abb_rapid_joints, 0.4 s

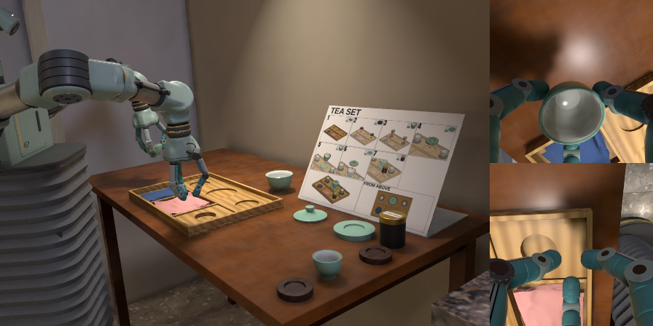R joints 109 28 -119 90 -98 83 32, 549 -162 104, 3 0 -100, -100 0 -3, 23, tips 0 -20 146, 17 9 146, -17 10 147. L joints 120 65 -118 135 -123 100 70, 380 320 129, 15 10 -98, 82 54 18, 48, tips 0 31 147, 28 -16 146, -29 -16 147. Torso joints 302. Base. Camera 697 -1246 442, 0 97 -24, 100 -2 -7
T_ROB_R: MoveAbsJ [109.3,28.0,-118.7,90.4,-97.9,83.2,32.0], vmax, fine, tool0;
T_ROB_R: g_MoveTo 22.8;
T_ROB_R: Set_thumb [0.0,-19.7,146.1];
T_ROB_R: Set_index [16.6,9.5,146.4];
T_ROB_R: Set_middle [-16.9,9.7,146.7];
T_ROB_L: MoveAbsJ [120.0,64.9,-118.2,135.0,-122.9,99.6,70.3], vmax, fine, tool0;
T_ROB_L: g_MoveTo 48.3;
T_ROB_L: Set_thumb [0.0,31.1,146.6];
T_ROB_L: Set_index [28.0,-15.9,146.4];
T_ROB_L: Set_middle [-28.8,-16.4,146.5];
Set_torso [301.8];
Set_base [0.0,0.0,0.0];

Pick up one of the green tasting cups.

T_ROB_R: Set_thumb [0.0,-19.6,146.1];
T_ROB_R: Set_index [16.8,9.7,146.7];
T_ROB_R: Set_middle [-16.4,9.4,146.5];
T_ROB_L: MoveAbsJ [119.8,64.5,-117.8,135.9,-122.6,99.7,71.6], vmax, fine, tool0;
T_ROB_L: g_MoveTo 33.4;
T_ROB_L: Set_thumb [0.0,23.7,144.3];
T_ROB_L: Set_index [19.4,-11.0,143.5];
T_ROB_L: Set_middle [-18.8,-10.0,143.5];
